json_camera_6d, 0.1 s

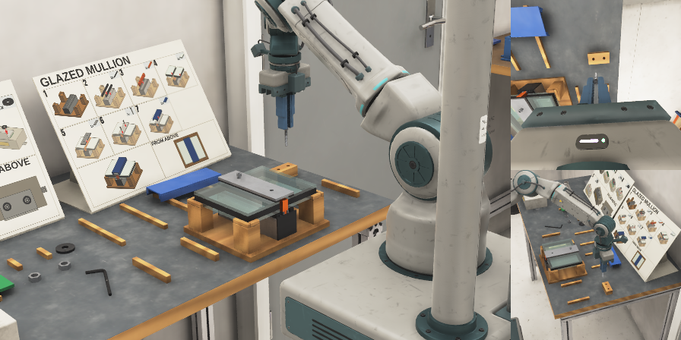R 65 -102 1823, 3 93 37, 72 -27 64, 8. Base. Camera 1558, -3 -93 -36
{"arm": {"position": [0.065, -0.102, 1.823], "rotation": [-0.693, -0.247, 0.678, 0.721, -0.274, 0.637], "gripper": 0.008}, "base": [0.000, 0.000, 0.000]}

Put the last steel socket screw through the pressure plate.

{"arm": {"position": [0.054, -0.107, 1.754], "rotation": [-0.775, -0.204, 0.598, 0.631, -0.298, 0.716], "gripper": 0.000}, "base": [0.000, 0.000, 0.000]}
